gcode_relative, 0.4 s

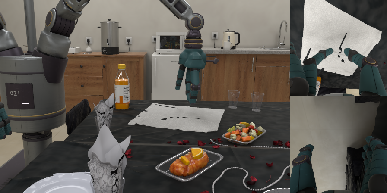R 742 125 49, 0 0 -100, 0 100 0, 202, tips 0 -119 232, 37 116 235, 0 116 235, -37 116 235. L 239 894 60, 1 -1 -100, 99 13 1, 41, tips 0 36 232, 37 -164 207, 0 -33 235, -37 -164 207. Camera 1581 775 364, -97 -7 -22, -8 100 0

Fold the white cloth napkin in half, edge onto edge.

T2 G91 G1 X30.8 Y18.2 Z-9.3 A-0.1 B0.1 C16.6 S41.8
